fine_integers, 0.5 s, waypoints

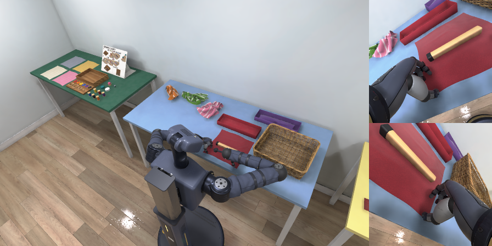R 445 -142 16, -1 -17 -98, 100 0 -1, 28, tips 15 17 124, 15 76 125, 6 44 74, -10 40 66, -21 40 59. L 449 81 15, -1 -18 -98, -100 0 1, 28, tips 15 -17 124, 15 -76 125, 6 -44 74, -10 -40 66, -21 -39 59. Base. Camera -466 -513 1336, 55 48 -69, 58 -81 -10
44504,-14207,1593,21304,21364,-1960,2760,1504,1703,12441,1532,7551,12539,612,4374,7423,-1008,4035,6639,-2105,3951,5917,44922,8090,1536,21308,-21203,1830,2773,1505,-1721,12407,1547,-7628,12521,609,-4359,7434,-982,-4040,6562,-2144,-3864,5922,0,0,0

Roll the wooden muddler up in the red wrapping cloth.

44480,-14309,1090,21312,21383,-1955,2792,1505,1716,12441,1528,7568,12541,611,4381,7421,-1021,4060,6580,-2073,3955,5911,44927,7988,1028,21310,-21203,1829,2695,1487,-1805,12498,1446,-7619,12515,610,-4362,7447,-987,-4039,6563,-2120,-3855,5915,1,0,-1
